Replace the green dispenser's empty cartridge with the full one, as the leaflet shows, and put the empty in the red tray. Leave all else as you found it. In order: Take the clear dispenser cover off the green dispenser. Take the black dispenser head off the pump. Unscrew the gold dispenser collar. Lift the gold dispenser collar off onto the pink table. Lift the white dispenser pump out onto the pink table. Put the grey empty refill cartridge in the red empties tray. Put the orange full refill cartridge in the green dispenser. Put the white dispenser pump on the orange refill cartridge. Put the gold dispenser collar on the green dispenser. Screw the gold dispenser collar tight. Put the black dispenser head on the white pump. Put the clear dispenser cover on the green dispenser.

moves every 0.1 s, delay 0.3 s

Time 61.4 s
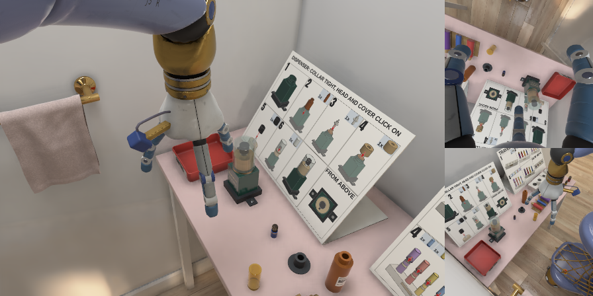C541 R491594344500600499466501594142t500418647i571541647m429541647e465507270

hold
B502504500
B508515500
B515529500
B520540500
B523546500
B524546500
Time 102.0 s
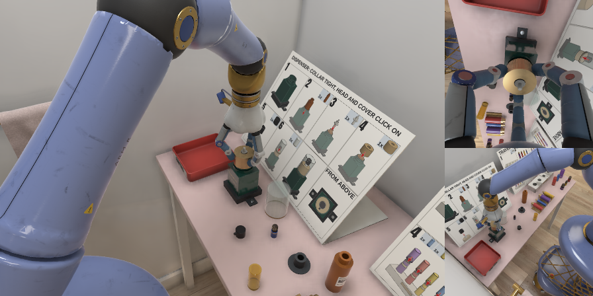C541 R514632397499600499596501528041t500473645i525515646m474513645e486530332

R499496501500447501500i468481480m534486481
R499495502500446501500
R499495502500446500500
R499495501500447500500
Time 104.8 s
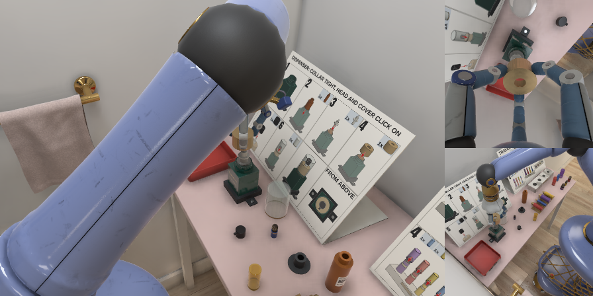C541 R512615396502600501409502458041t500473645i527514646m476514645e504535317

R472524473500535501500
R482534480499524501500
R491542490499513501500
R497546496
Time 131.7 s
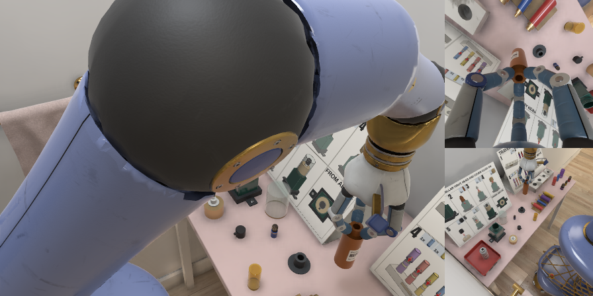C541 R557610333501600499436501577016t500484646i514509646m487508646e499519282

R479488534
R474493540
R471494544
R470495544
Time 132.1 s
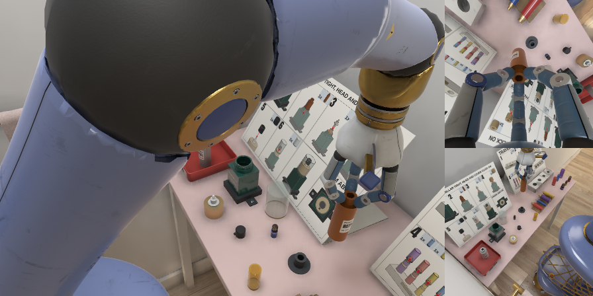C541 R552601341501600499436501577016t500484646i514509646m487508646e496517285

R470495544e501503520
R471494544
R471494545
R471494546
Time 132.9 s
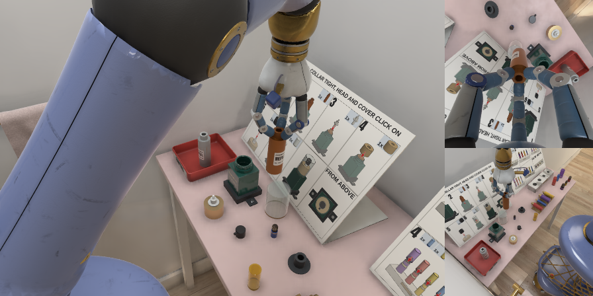C541 R527597379501600498436502577015t500484646i514509646m487508646e495519304

R483513524
R489521514
R495524507
R498520502
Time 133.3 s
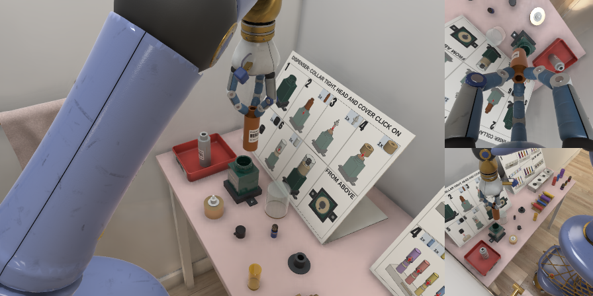C541 R516597395501600498436502577015t500484646i514509646m487508646e493524316

R500514500
R500508499
R500503499i489492494
hold
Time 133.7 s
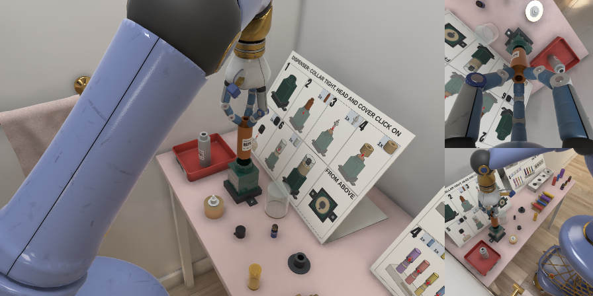C541 R514606398500600499436501577015t500484646i514509646m487508646e494527320

hold
R500502500
R500506501
R500508501
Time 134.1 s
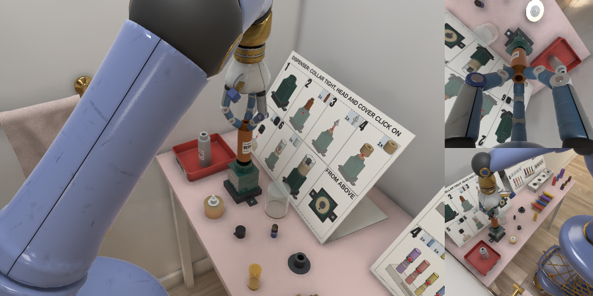C541 R514607398501600499436501577016t500484646i514508646m487508646e495527320

R500509500
R500511499
R500513499
R500518500
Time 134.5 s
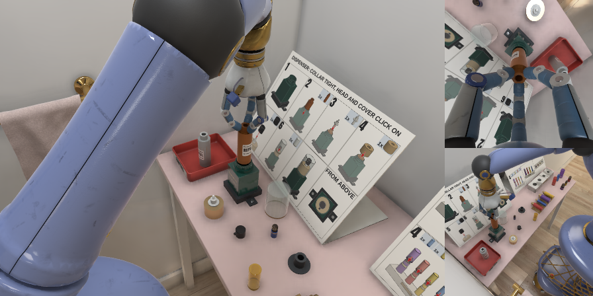C541 R514610398501600499436501577016t500484646i514508646m487508646e495528321

R500523500
R501527500e508511504
R501528500e509512504
R501526500
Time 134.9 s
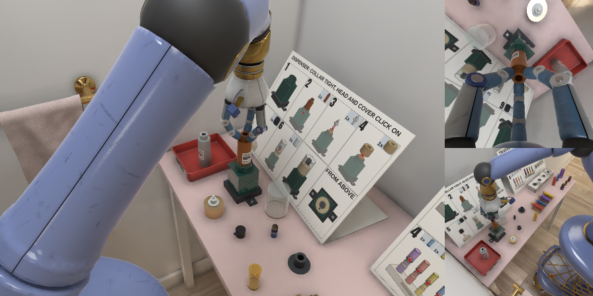C541 R514617398501600499436501577016t500484646i514508646m487508646e496530322

R500524500
R500518500
R500512500m510493495
R500505499
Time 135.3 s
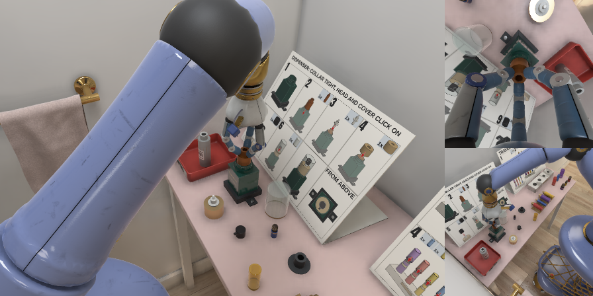C541 R515629398500600499436501577015t500484646i514508646m488508646e499534324

hold
R501502500
hold
Rt500507497i491494495m507495496
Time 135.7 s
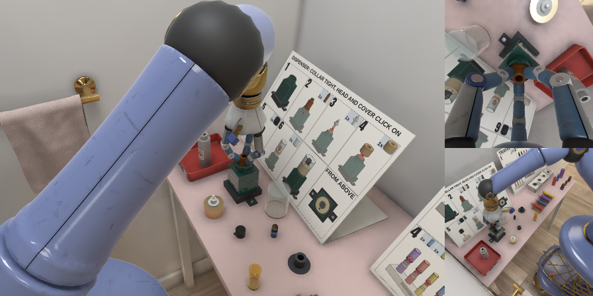C541 R514633398501600499436501577015t500484646i514508646m488508646e500536325

Rt500502499i497498499m503498499
Rt500499500i501500500m499500500
Rt500499500i501501500m499501500
Rt500498500i501501500m498501500
Rt500498500i502501500m498501500
Rt500494500i505503500m493504500
Rt500492500i510505501m489506501
Ri510506501m489506501
Ri510506502m495503501
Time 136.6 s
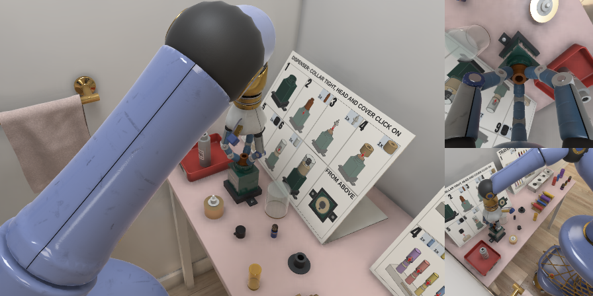C541 R514633398500600499436501577020t500481646i516509646m486509646e500536325

R500498500i502501501m499500500
R500488500i498499500
R499477499500499501500
R492475493501495501500
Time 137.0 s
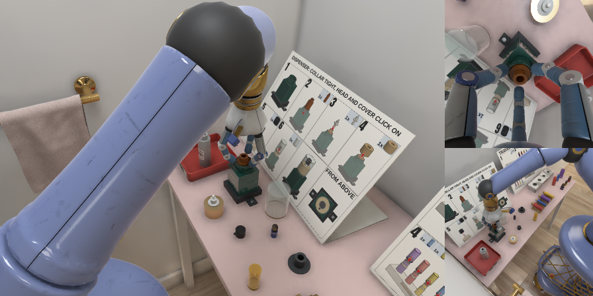C541 R515633398501600499436501577041t500473646i527515647m476514647e500536325

R484481485501491501500
R473489474501484501500
R466498466501478501500
R467510467500478502500
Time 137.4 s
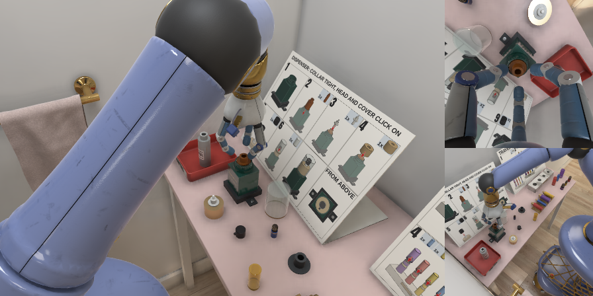C541 R512625396500600500433500574038t500473646i524514647m476514647e499533322

R473521473500482502500
R483530484500489502500
R493534492500495502500
R498528497
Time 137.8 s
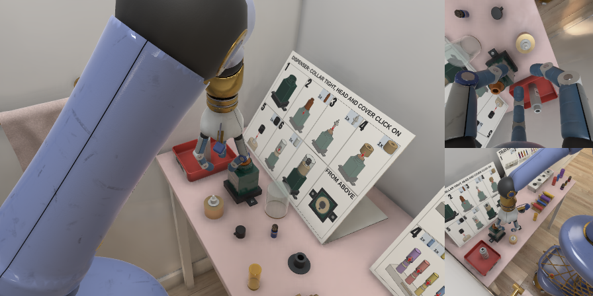C541 R499626383498600501414498552038t500473646i524514646m476514647e495523312

R499518499
R499508499
hold
R500500500
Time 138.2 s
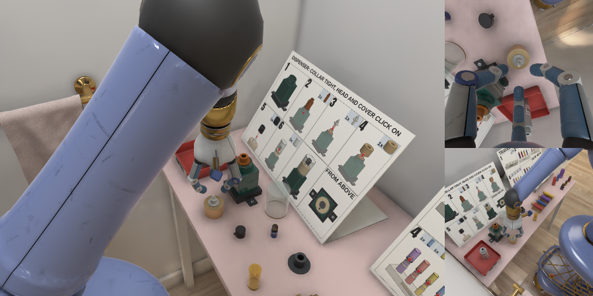C541 R496639380496600501411496545038t500473646i524514646m476514647e498526313

hold
R500501500
R500507501t500503499i495497498m505497498
R499513501t500501500i499499500m501499500
R499518500t500503499i497498499m504498499
R500519499t500499501i501501501m499501501
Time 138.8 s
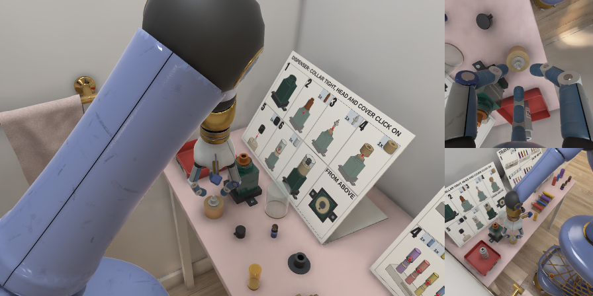C541 R496640380496600501411496545038t500473646i524514646m476514647e499527314

R500516500
R500512500
R500506500
hold
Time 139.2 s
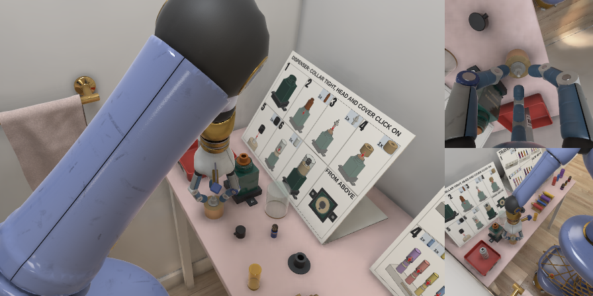C541 R496647380496600501411496545032t500476646i521512646m479512646e500531317

hold
Rt500504500i498499500m502499500
Rt500509500i493496500m507496500
Rt500513500i490494500m510494500
Rt500511500i490494500m511494500
